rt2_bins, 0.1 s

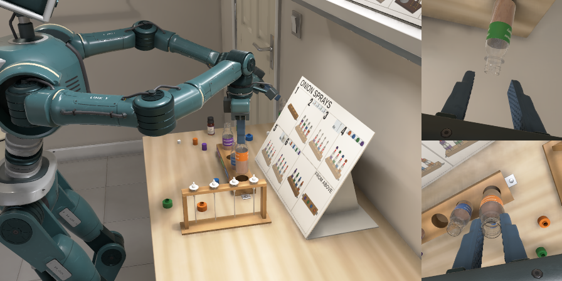R 562 -172 1014, 0 0 -100, -26 -97 0, 21. L 766 189 988, 81 -5 -59, 6 100 0, 42. Base. Camera 301 -1313 1575, 14 89 -44, 98 -17 -4

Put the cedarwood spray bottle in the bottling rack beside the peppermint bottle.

0 128 128 125 128 128 128 254 128 128 128 128 128 128 158 128 128 128
